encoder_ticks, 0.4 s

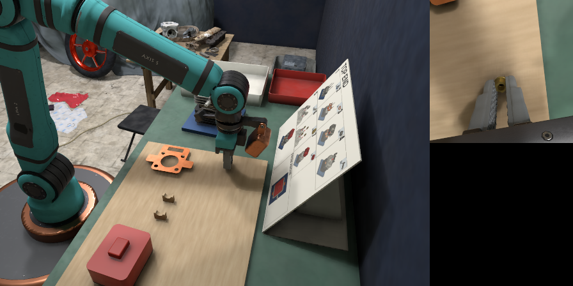R joints 16 5 111 0 64 4, 649 -174 806, 0 -1 -100, 34 94 0, 12. Camera 543 -861 1442, 8 77 -63, 100 -10 0
2234,2104,3307,2045,2777,2089,12

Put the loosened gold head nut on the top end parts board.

2233,2105,3307,2045,2777,2089,26
